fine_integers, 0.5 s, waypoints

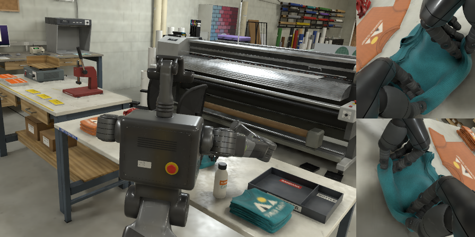R 541 -174 29, -3 6 -100, 1 100 6, 1, tips 16 36 125, 22 53 126, 3 52 125, -13 47 122, -27 49 110. L 460 -96 22, 3 -5 -100, -87 -50 0, 5, tips 16 -33 125, 21 -52 126, 4 -55 125, -13 -48 122, -28 -50 109. Base. Camera -1081 -250 778, 94 17 -31, 20 -98 6
54114,-17358,2878,-101,-31072,-859,143,1567,3606,12485,2212,5257,12630,327,5241,12510,-1278,4739,12175,-2719,4916,10961,46037,-9588,2175,26917,-15643,753,543,1555,-3302,12523,2106,-5234,12588,419,-5457,12462,-1284,-4822,12203,-2803,-4950,10946,0,0,0

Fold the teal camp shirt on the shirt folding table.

54977,-16574,4478,-54,-30830,-147,0,1896,6959,10934,1896,3166,11683,449,4312,12033,-1249,4788,12154,-2755,4956,10959,45959,-9196,3575,26902,-15621,723,0,1872,-6485,11112,1903,-3446,11800,407,-4705,12171,-1265,-4663,12126,-2796,-4946,10946,18,37,-8
